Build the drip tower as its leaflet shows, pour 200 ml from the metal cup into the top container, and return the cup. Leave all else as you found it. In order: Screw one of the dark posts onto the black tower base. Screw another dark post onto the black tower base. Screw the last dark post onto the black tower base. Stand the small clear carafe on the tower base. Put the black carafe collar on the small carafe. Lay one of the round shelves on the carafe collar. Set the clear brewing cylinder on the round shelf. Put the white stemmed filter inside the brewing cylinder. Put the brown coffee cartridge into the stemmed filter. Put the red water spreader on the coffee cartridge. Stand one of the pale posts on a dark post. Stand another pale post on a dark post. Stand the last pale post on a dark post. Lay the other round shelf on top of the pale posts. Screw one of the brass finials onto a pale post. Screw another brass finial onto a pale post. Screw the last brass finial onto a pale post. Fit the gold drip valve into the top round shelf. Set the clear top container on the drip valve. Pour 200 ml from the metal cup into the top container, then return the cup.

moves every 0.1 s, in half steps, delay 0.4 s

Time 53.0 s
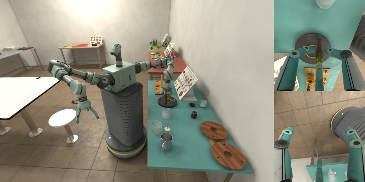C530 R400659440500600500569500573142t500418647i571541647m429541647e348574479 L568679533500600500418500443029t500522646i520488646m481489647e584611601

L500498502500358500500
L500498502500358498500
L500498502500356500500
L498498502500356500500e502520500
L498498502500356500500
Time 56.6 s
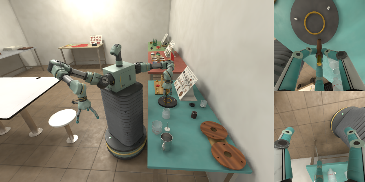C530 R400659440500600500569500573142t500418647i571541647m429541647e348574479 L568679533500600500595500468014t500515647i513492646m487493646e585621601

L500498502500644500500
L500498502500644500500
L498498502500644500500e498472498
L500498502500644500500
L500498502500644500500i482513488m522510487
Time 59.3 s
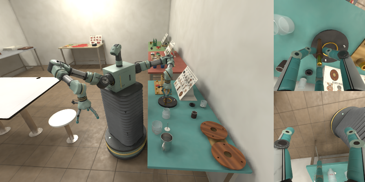C530 R400659440500600500569500573142t500418647i571541647m429541647e348574479 L568679533500600500429500570020t500518647i516491646m485491647e583606600

L500498502500364500500
L500498502500364500500
L498498502500366500500
L498498502500366500500e502514500
L498498502500366500500
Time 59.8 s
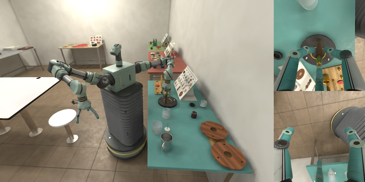C530 R400659440500600500569500573142t500418647i571541647m429541647e348574479 L568679533500600500403500478030t500523647i519489647m480488647e584609601

L500498502500364500500
L500498502500364500500
L500498502500364500500
L500498502500364498500
L498498502500364500500
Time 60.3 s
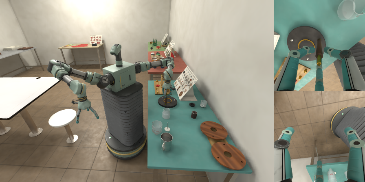C530 R400659440500600500569500573142t500418647i571541647m429541647e348574479 L568679533500600500464500407030t500523647i519489647m480488647e584613601

L498498502500366500500
L498498502500366500500
L500498502500366500500
L500498500500364500500
L500498502500364500500e502516498
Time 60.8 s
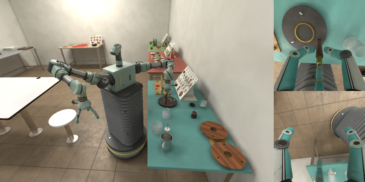C530 R400659440500600500569500573142t500418647i571541647m429541647e348574479 L568679533500600500558500418030t500523647i519489647m480488647e585618602

L500498502500372500500t500495500i497502500m504503500
L498498502500408500500i496502500m505503500
L498498502500450500500t500495500i496502500
Lt500495500i496502500m505503500
Lt500495500i496503500m505503500
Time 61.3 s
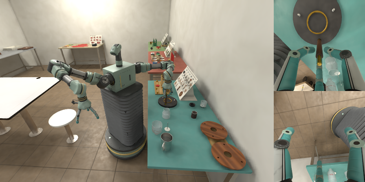C530 R400659440500600500569500573142t500418647i571541647m429541647e348574479 L568679533500600500600500502030t500523647i519489647m480488647e585623602

Lt500497500i496503500m505503500
Li499501500m502501499
Lt500490494i488507493m513507492
Lt500480489i478513485m523513484
L498498502500524500500t500474484i471517477m530518476
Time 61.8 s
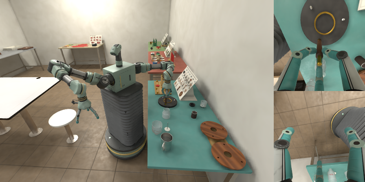C530 R400659440500600500569500573142t500418647i571541647m429541647e348574479 L568679533500600500595500532018t500517647i515491647m485492647e585624601

L498496502500568500500t500476485i472516478m529517477
L498496502500610500500t500476486m529517478
L498496502500634500500i473517479
L498496502500640500500
L498496502500642500500
L498496502500642500500
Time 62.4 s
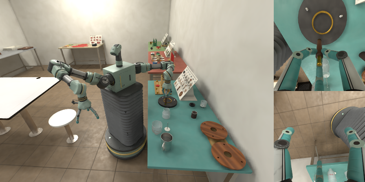C530 R401659440500600500569500573142t500418647i571541647m429541647e348574479 L568679533500600500599500512013t500514646i512492646m487493646e585623601

L498496502500644500500
L498496502500644500500
L498496502500644500500
L498496502500642500500
L498496502500642500500
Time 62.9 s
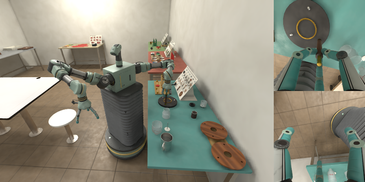C530 R400659440500600500569500573142t500418647i571541647m429541647e348574479 L568679533500600500571500429013t500514646i512492646m487493646e585619601

L500496502500644500500
L500496502500644500500e498472498
L500496502500626500500
L500496502500596500500
L498496502500568500500
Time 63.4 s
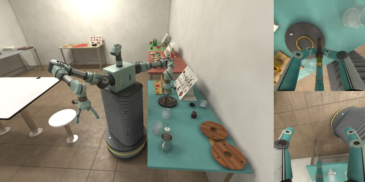C530 R400659440500600500569500573142t500418647i571541647m429541647e348574479 L568679533500600500466500406013t500514646i513492646m487493646e585614601

L498496502500552500500
L500496502500546500500
L500496502500546500500
L500496502500544500500
L498496502500544500500
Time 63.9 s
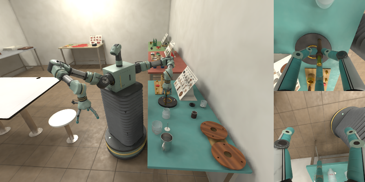C530 R400659440500600500569500573142t500418647i571541647m429541647e348574479 L568679533500600500412500453013t500514646i512492646m487493646e584610601

L498496502500544500500
L498496502500546500500
L500496502500546500500
L500496502500546500500i474518479m529516478
L500496502500544500500
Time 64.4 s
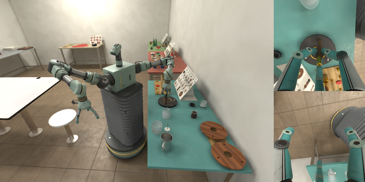C530 R400659440500600500569500573142t500418647i571541647m429541647e348574479 L568679533500600500401500488013t500514646i512492646m487493646e584609601

L498496502500544500500
L498496502500544500500
L500496502500546500500
L500496504498540500500
L500496504498532500500t500477486i476520479m531513478
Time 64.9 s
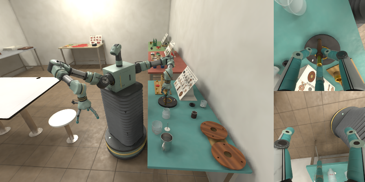C530 R400659440500600500569500573142t500418647i571541647m429541647e348574479 L568679533500600500402500517013t500514646i512492646m487493646e584608601

L500496504500522500500
L500496504500518500500
L500498502500498500500i477521480m532511478
hold
hold
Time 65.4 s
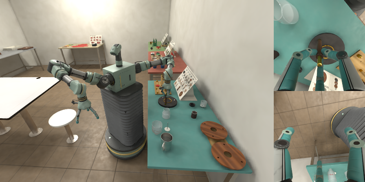C530 R400659439500600500569500573142t500418647i571541647m429541647e348574479 L568679533500600500411500545013t500514646i511491645m485495646e584607601

hold
Li477522480m533511478
hold
L500498504500506500500
L500498504500514500500
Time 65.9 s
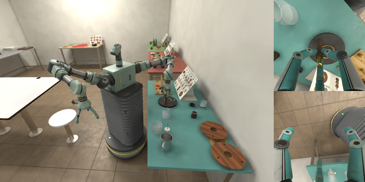C530 R400659440500600500569500573142t500418647i571541647m429541647e348574479 L568679533500600500412500548013t500514646i511491645m485495646e584607600

L500498502500520500500t499477486i478522479m533510477
L500498502498522500500
L500498502498516500500
Lt499477486i478523479m534509477
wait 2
L500498502500502500500t499485492i486515489m522506488
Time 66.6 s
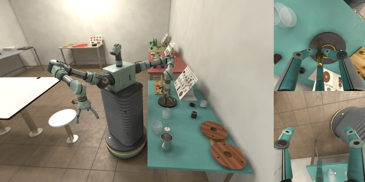C530 R400659439500600500569500573142t500418647i571541647m429541647e348574479 L568679533500600500416500554013t500514646i511492645m485495646e584606600

Lt500497499i497503499m504501499
Lt500501500i501499500m499499500
Lt500502500i502499500m498499500
Lt500503499i503499499m498498499
Lt500506500i506498500m495496500
Lt500507500i507498500m495495500
Li506498501m497496500
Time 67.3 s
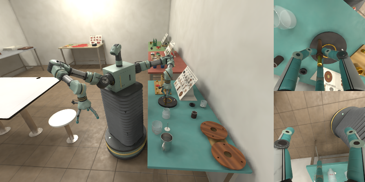C530 R400659440500600500569500573142t500418647i571541647m429541647e348574479 L568679533500600500418500558017t500516647i512490646m484494647e584606600

Lt500502500m499497500
hold
hold
hold
Re502508504 L498480502t500502500i502500500m499499500
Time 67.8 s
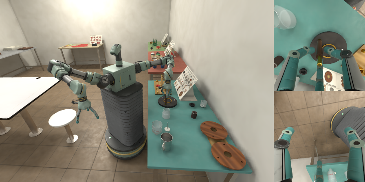C530 R400659440500600500569500573142t500418647i571541647m429541647e348574479 L568679533500600500419500558031t500524646i520488646m479489646e584606601

L498464502
L498446502
L500438502
L500434502500498500500
L504432504500494500500
L518434507500486500500
L537438515500478500500
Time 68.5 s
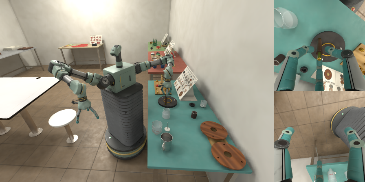C530 R400659440500600500569500573142t500418647i571541647m429541647e348575480 L568674533500600499419500558034t500526646i522488646m478488646e583605601

L567454526500468500500
L589472537500462500500
L608496550500456500500
L612514558500454500500
L603534570502454500500
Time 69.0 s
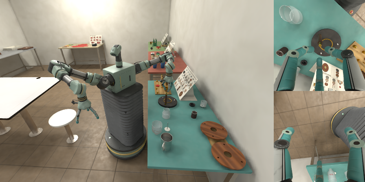C530 R400659439500600500569500573142t500418647i571541647m429541647e348575480 L572661534500600499414500551035t500526646i522488646m478488646e581599604

L589550579502454498500
L563560594502454498500
L540562605500454498500
L516554618500454498500
L500542626500454498500
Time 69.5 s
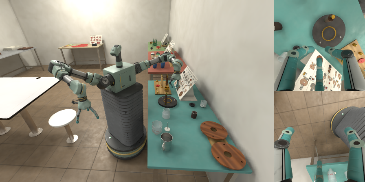C530 R400659440500600500569500573142t500418647i571541647m429541647e348575480 L593662545499600500402499521035t500526646i522488646m478488646e579602613

L491524630500454500500
L489510632500452500500
L487496633500452500500
L489484632502452500500
L489474632502454500500
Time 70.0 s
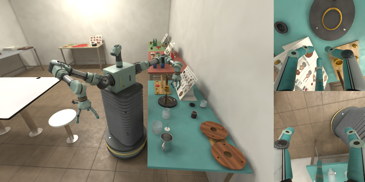C530 R400659440500600500569500573142t500418647i571541647m429541647e348575480 L600674568500600500401500488035t500526646i522488646m478488646e574613631

L491468632502454500500
L491464630500454500500
L491462630500452502500e436522552
L493462630502452502500e436498550
L493462632502454502500e438478546
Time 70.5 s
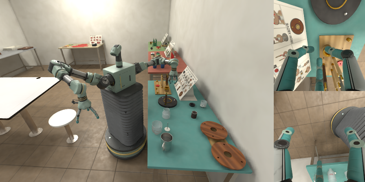C530 R400659440500600500569500573142t500418647i571541647m429541647e348575479 L598672596501600499411500455035t500526646i522488646m478488646e560626651

L495466632502454500500e434466546
L495472630502454500500e435460542
L496486616502458500500e441462536
L497500598502464500500e453472528
L498518566502474500500e467484517
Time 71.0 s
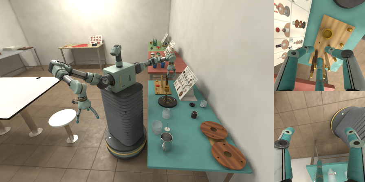C530 R401659440500600500569500573142t500418647i571541647m429541647e348575479 L596666621500600499429499430035t500526646i522488646m478488646e545630663

L499528540502480500500e476496511
L499524518
hold
hold
hold
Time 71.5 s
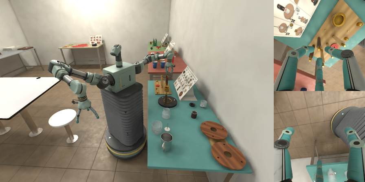C530 R400659440500600500569500573142t500418647i571541647m429541647e348575479 L596665645500600500453500412035t500526646i522488646m478488646e534624670

hold
hold
hold
L498496498
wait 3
L496512500
L494526500
L494542502
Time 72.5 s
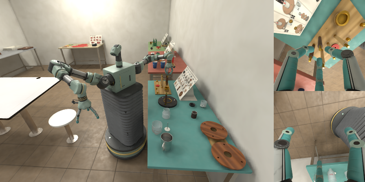C530 R401659440500600500569500573142t500418647i571541647m429541647e348575479 L596667646500600500456500410035t500526646i522488646m478488646e532624671

L496548502
L498550502
L498546500e496528500
L498538500e496524500
L498530500
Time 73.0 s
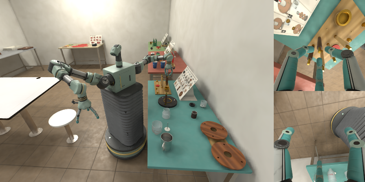C530 R400659440500600500569500573142t500418647i571541647m429541647e348575479 L595672646500600500456500410035t500526646i522488646m478488646e531625671

L498518500
hold
hold
hold
Lt500496500i497502500m503502500
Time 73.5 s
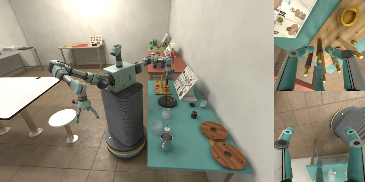C530 R400659440500600500569500573142t500418647i571541647m429541647e348575479 L595680646500600500456500410035t500526646i522488646m478488646e530630671

Lt500488500i490505500m510506500
Li490505500
Lt500494498i492504497m508504497
Lt500486493i482511489m518510489
Lt500483490i478513485m523513485
Lt500480489i476514483m525514483
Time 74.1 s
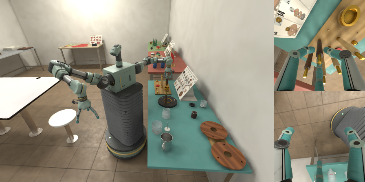C530 R400659440500600500569500573142t500418647i571541647m429541647e348575479 L595682646500600500456500410023t500519647i517490647m483490647e530630671

Lt500479488i474515481m526515481
Lt500478488i473515481m527515481
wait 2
L498480500
L498462500500498498500m527517480
L500446498500492498500
L500442496500486500500
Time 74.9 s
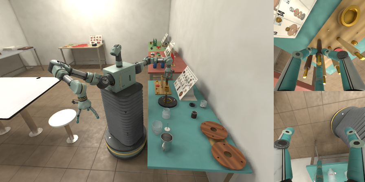C530 R400659440500600500569500573142t500418647i571541647m429541647e348575479 L595682646500600500456500410013t500514645i513492645m487492645e530630671

L502444492500478500500t500479488i474515481m526516481
L505450486500474500500
L511458478500470500500e528496487
L517466469500468500500e531500485
L522472457500464500500e539496481
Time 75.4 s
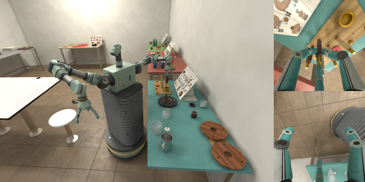C530 R400659440500600500569500573142t500418647i571541647m429541647e348575479 L595675646501600500459500409013t500514645i513493645m487493645e531627671

L526478447500460500500e543488478
L530486437500456500500
L530492433500454500500
L529496429500452500500
L527498429500452500500
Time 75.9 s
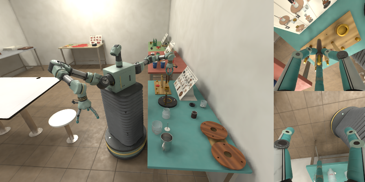C530 R401659440500600500569500573142t500418647i571541647m429541647e348575479 L598666640500600500482500402013t500514645i513493645m487493645e536626669

L523500427498450500500
L521500427498450498500
L517500425498452498500
L515500425500452500500
L511500424500452500500
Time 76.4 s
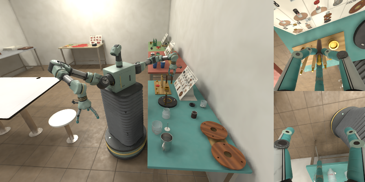C530 R401659440500600500569500573142t500418647i571541647m429541647e348575479 L604665627500600500513500401013t500514645i513493645m487493645e547624662

L509500424500450500500
L505498424500450500500i475515482m525516482
L501496424500450500500
L497494424498452500500
L495492422498452498500
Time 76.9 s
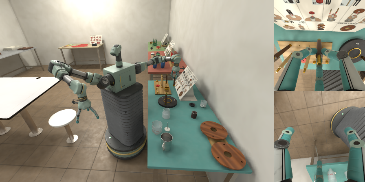C530 R401659440500600500569500573142t500418647i571541647m429541647e348575479 L609666611500600500546500411013t500514645i513493645m487493645e556623655

L491490422500452498500
L487490422500450500500
L485488424500450500500
L481486427498450500500
L479484427498452500500
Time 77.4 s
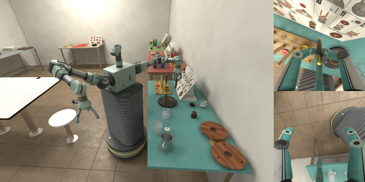C530 R401659440500600500569500573142t500418647i571541647m429541647e348575479 L610666595500600500574500433013t500514645i513493645m487493645e564622647

L477484427498452500500e526486455
L475484427500450500500e528482451
L475486429500450500500
L473488429500450500500
L471492429500452500500
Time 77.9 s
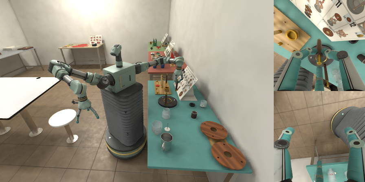C530 R401659440500600500569500573142t500418647i571541647m429541647e348575479 L607664578500600500594499467013t500514645i513493645m487493645e571620638

L472500433498454500500
L472508439498456502500
L476516451498462502500
L481520459500466500500
L487528470500468500500
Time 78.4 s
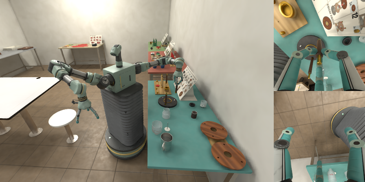C530 R400659440500600500569500573142t500418647i571541647m429541647e348575479 L602662562501600500600499502013t500514645i513493645m487493645e576618627

L489534478500470500500
L492536488500472500500
L494532494500478500500
L496522498500486500500i475516482m525517481
hold
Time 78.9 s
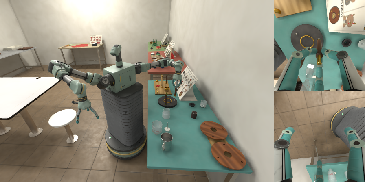C530 R400659440500600500569500573142t500418647i571541647m429541647e348575480 L598666553500600500597500526013t500514645i513493645m487493645e580620620

hold
hold
hold
L500502502
L500506502
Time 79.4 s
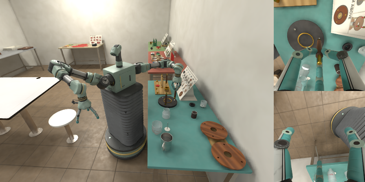C530 R400659440500600500569500573142t500418647i571541647m429541647e348575480 L597672551500600500592500540013t500515646i513493645m487493645e580623619

L500510502
L500512502
L498512502
L498512502
L498510502
L498510502
L500508502
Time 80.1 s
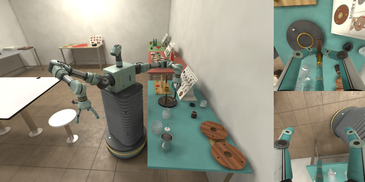C530 R400659440500600500569500573142t500418647i571541647m429541647e348575480 L597674551500600500592500540013t500515646i513493645m487493645e580624619

L498506502
L500506502
L498506502
hold
Lt500479487i476516483m524517482
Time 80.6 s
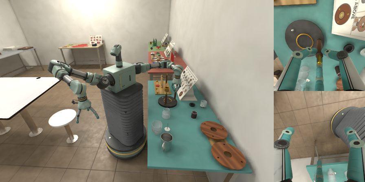C530 R400659440500600500569500573142t500418647i571541647m429541647e348575480 L597677551500600500592500540013t500515646i513493645m487493645e580625619

L500498500
hold
hold
hold
hold
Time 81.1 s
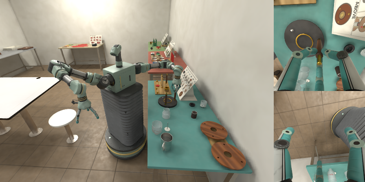C530 R400659440500600500569500573142t500418647i571541647m429541647e348575479 L597677551500600500592500540013t500515645i513493645m487493645e580626619

hold
L498498502500542500500t500481489i478515485m522516484
L498498502500586500500t500482490i479514486m521515486
L498498502500624500500t500483490i481513487m519514486
L498498502500634500500t500483491i482513488m519513487
L498498502500636500500t500484491i482513489m518513488
L498498500500636500500i483513489
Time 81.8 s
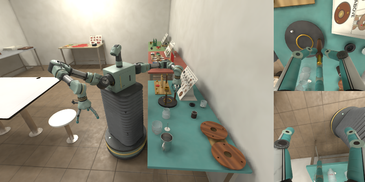C530 R400659440500600500569500573142t500418647i571541647m429541647e348575479 L597677551500600500595500530014t500515645i513493645m487493645e580625619

L498498500500638500500t500484492m518512489
L498498500500638500500
L498498500498638500500i484512490
L498498500500638500500
L498498502500638500500
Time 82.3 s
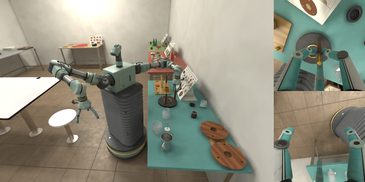C530 R400659440500600500569500573142t500418647i571541647m429541647e348575480 L597677551500600500579500439014t500515646i513493646m486494646e580623619

L498500500500638500500
L498500500500636500500
L498500502500636500500
L498498502500636500500m517511489
L498498502500638500500
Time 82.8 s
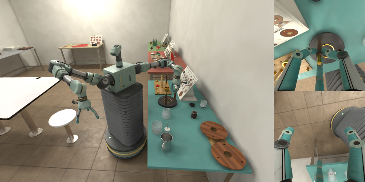C530 R400659440500600500569500573142t500418647i571541647m429541647e348575479 L597677551500600500502500400014t500515646i513493646m486494646e580620619

L498500500500638500500
L498500500500638500500e500482496
L498500502500636500500t500485492i485513490
L498498502500630500500
L498498502500592500500
